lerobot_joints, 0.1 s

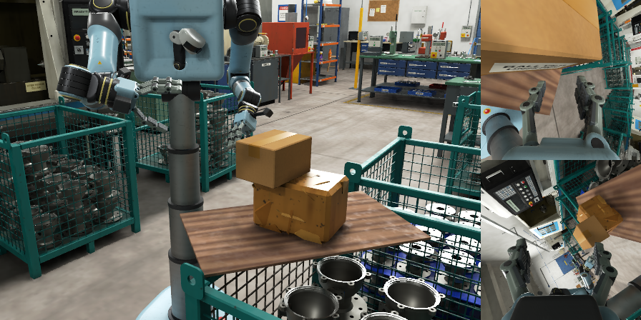R joints 46 -1 60 73 -99 38, 581 -13 1281, -9 95 -31, -37 -32 -87, 104. L joints -48 0 136 23 -38 -150, 276 186 1079, 77 -24 -59, 33 -64 69, 55. Torso joints 703. Camera 1625 11 1489, -94 12 -31, 13 99 0
{"right_j1.pos": 46.3, "right_j2.pos": -1.1, "right_j3.pos": 60.4, "right_j4.pos": 72.9, "right_j5.pos": -99.4, "right_j6.pos": 38.2, "right_grip.pos": 100, "left_j1.pos": -48.3, "left_j2.pos": 0.2, "left_j3.pos": 136.4, "left_j4.pos": 23.3, "left_j5.pos": -37.9, "left_j6.pos": -150.1, "left_grip.pos": 53, "t1.pos": 702.9}

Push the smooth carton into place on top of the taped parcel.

{"right_j1.pos": 46.3, "right_j2.pos": -1.2, "right_j3.pos": 60.4, "right_j4.pos": 72.9, "right_j5.pos": -99.4, "right_j6.pos": 38.3, "right_grip.pos": 100, "left_j1.pos": -48.3, "left_j2.pos": -0.6, "left_j3.pos": 136.3, "left_j4.pos": 22.5, "left_j5.pos": -37.7, "left_j6.pos": -150.3, "left_grip.pos": 53, "t1.pos": 702.9}
